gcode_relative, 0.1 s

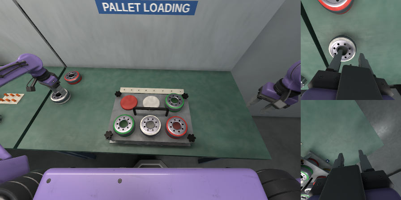R 371 -470 194, 0 0 -100, -56 -83 0, 48. L 546 552 79, 0 0 -100, -34 -94 0, 52. Base. Head 0 57. Camera 119 0 646, 54 0 -84, 0 -100 0

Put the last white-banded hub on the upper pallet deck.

T2 G91 G1 X-1.8 Y-0.1 Z-7.5
